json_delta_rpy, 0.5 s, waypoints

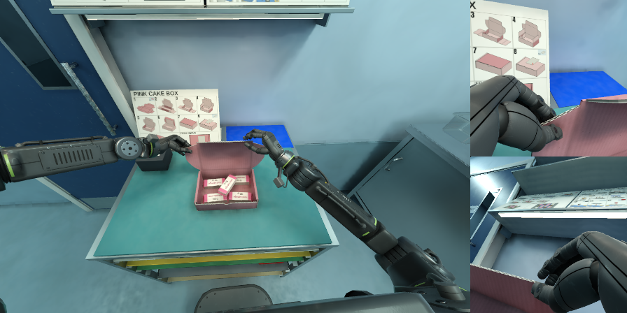R 524 -83 1108, 55 76 -34, 45 7 89, 6, tips 18 33 103, 18 53 106, 5 51 105, -10 47 103, -24 47 92. L 571 125 1042, -5 -77 -64, -100 6 1, 0, tips 13 -35 104, 18 -45 105, 3 -44 105, -10 -42 103, -23 -40 92. Base. Head -5 46. Camera 134 -7 1450, 69 -6 -72, -9 -100 0

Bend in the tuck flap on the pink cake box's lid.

{"right": {"position": {"x": -6.7, "y": -11.5, "z": 7.2}, "rotation": {"roll": 0.0, "pitch": 5.1, "yaw": -0.4}, "grip": 0.44, "thumb": {"thumb_x": -4.1, "thumb_y": -17.0, "thumb_z": 1.1}, "index": {"index_x": 0.0, "index_y": 10.5, "index_z": -1.1}, "middle": {"middle_x": -1.1, "middle_y": 12.5, "middle_z": 0.0}, "ring": {"ring_x": -0.2, "ring_y": 17.1, "ring_z": -0.1}, "little": {"little_x": 0.9, "little_y": 19.0, "little_z": -0.3}}, "left": {"position": {"x": -0.4, "y": -0.3, "z": 0.3}, "rotation": {"roll": 0.0, "pitch": 0.1, "yaw": 0.0}, "grip": 0.01, "thumb": {"thumb_x": 4.0, "thumb_y": -36.1, "thumb_z": -23.8}, "index": {"index_x": -2.7, "index_y": 25.8, "index_z": -15.6}, "middle": {"middle_x": 1.1, "middle_y": 8.4, "middle_z": -4.4}, "ring": {"ring_x": 0.1, "ring_y": 4.0, "ring_z": -2.1}, "little": {"little_x": 0.0, "little_y": -0.8, "little_z": 0.0}}, "head": {"pan": -0.2, "tilt": -0.1}}
